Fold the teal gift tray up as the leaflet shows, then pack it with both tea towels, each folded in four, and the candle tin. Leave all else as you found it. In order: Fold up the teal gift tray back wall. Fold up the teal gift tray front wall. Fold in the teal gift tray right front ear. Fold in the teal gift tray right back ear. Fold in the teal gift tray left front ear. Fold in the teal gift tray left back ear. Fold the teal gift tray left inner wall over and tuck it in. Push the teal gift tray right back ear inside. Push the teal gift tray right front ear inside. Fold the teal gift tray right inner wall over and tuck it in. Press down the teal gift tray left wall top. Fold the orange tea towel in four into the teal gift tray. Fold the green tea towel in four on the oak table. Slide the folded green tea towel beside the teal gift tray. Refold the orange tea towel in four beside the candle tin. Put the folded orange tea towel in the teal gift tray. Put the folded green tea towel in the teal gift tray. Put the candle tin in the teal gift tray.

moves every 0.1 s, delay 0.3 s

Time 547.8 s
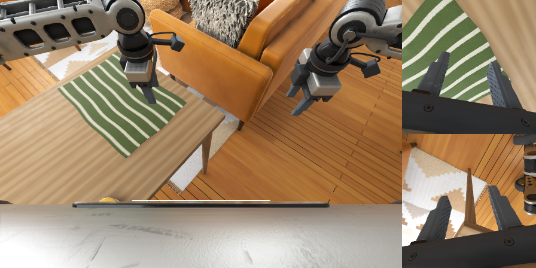C563 R565598319500600500499500400050e620534274 L469598329500600500500500400050e406540294 E500563

B508501578
B508501575
B508501572
B507500568
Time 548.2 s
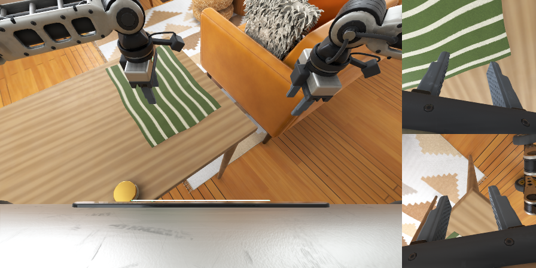C563 R565598319500600500499500400050e621534274 L469598329500600500500500400050e406540294 E500563

B506500564
B506500559
B506500553
R500500500 B505500547
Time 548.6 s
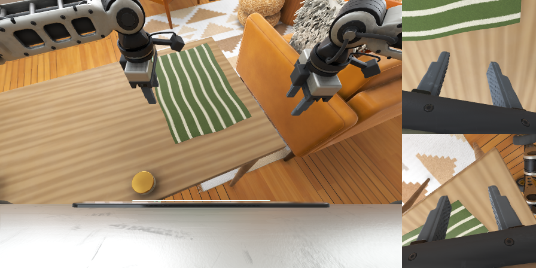C563 R565598319500600500499500400050e621534274 L469598329500600500500500400050e406540294 E500563

B504500542
L501500500 B503501535
R501500499 B503500529
B503500522
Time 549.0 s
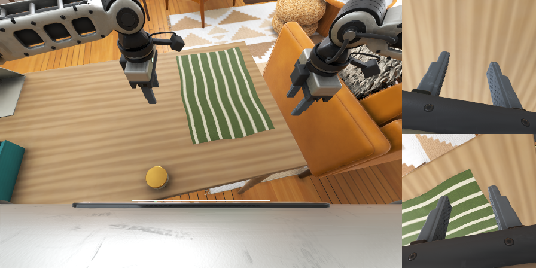C563 R565598319500600500499500400050e621534274 L469598328500600500500500400050e406540294 E500563

B502500515
B501500507
hold
L501499500
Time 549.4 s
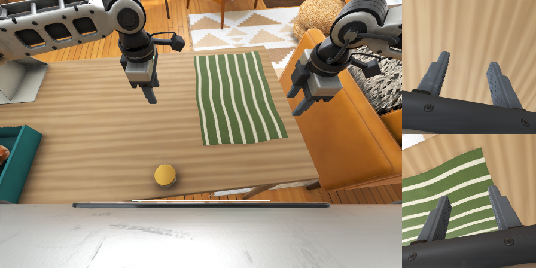C563 R565598319500600500499500400050e621534273 L470598329500600500500500400050e406540294 E500563

hold
hold
hold
R500503507500499500500 L506503505500499500503
